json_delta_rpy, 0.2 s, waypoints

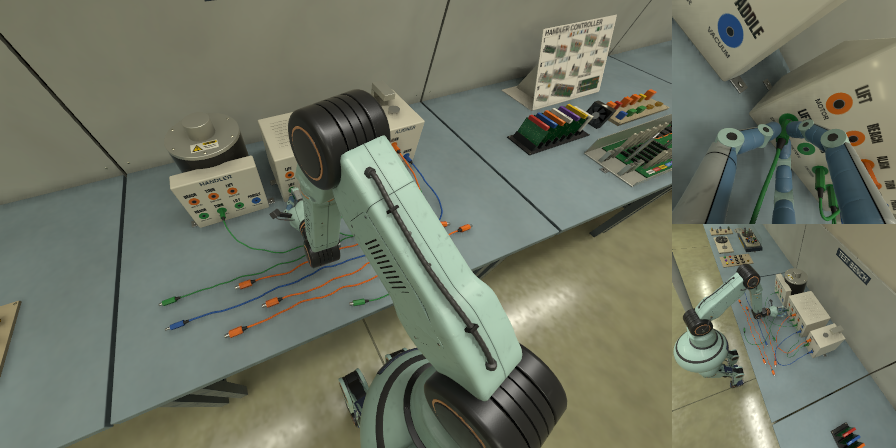R 584 99 51, 97 0 -24, 13 -87 48, 9, tips 0 -12 146, 10 6 146, -11 6 147. Base. Head -22 55. Camera 38 183 670, 53 -21 -82, -38 -93 0

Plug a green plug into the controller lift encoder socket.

{"arm": {"position": {"x": 6.3, "y": -0.4, "z": 0.0}, "rotation": {"roll": 0.0, "pitch": -0.1, "yaw": 0.0}, "grip": 0.04, "thumb": {"thumb_x": 0.0, "thumb_y": 17.0, "thumb_z": -10.0}, "index": {"index_x": -22.0, "index_y": -12.0, "index_z": -15.1}, "middle": {"middle_x": 25.0, "middle_y": -13.1, "middle_z": -17.0}}, "base": {"forward": -0.3, "left": -0.1, "turn_left": 0.0}}
